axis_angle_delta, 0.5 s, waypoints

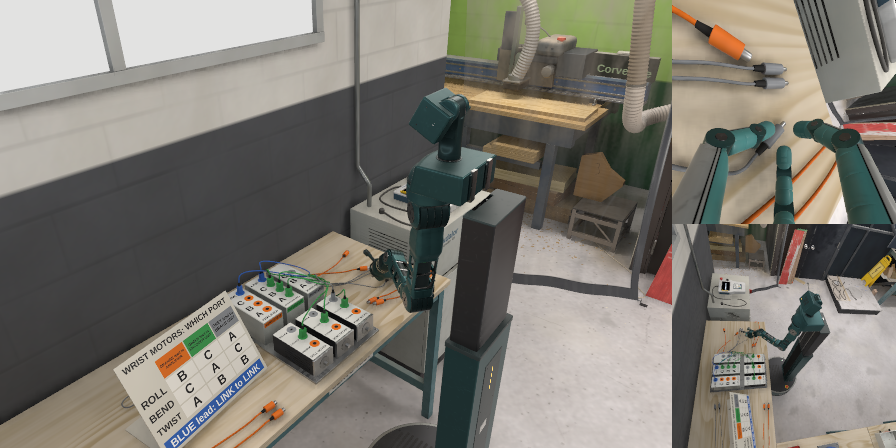R 421 -320 38, 23 -72 -66, -76 -55 33, 26, tips 0 -21 153, 18 11 152, -18 11 152. Base. Camera -559 1183 1252, 56 -67 -48, -78 -63 -2

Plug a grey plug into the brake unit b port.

position: 0.0 0.1 -1.1; rotation: -0.48 -0.88 0.00 0.7; gripper: 2.6; thumb: 0.0 0.0 0.0; index: 0.0 0.0 0.0; middle: 0.0 0.0 0.0
base: 0.0 0.0 0.0
